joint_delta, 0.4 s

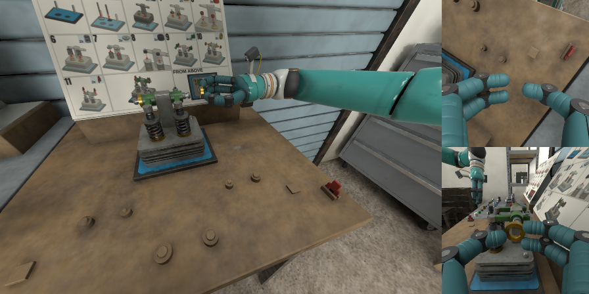R joints 46 37 -35 61 144 -72 -10, 517 -79 132, -1 100 0, 100 1 3, 17, tips 0 -19 130, 12 17 131, -12 14 130. L joints 40 76 -38 123 94 -73 -18, 344 225 102, -2 -39 -92, -38 86 -35, 15, tips 0 17 130, 12 -15 131, -12 -15 131. Torso joints 485. Base. Head -17 40. Camera 190 -25 251, 73 -23 -64, -29 -96 0

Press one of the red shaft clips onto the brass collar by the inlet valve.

R493481526493479495513485t500505497i500494497m500496498 L503524414636315402472501t500500500i500500500m500499500 B500500500 E501500
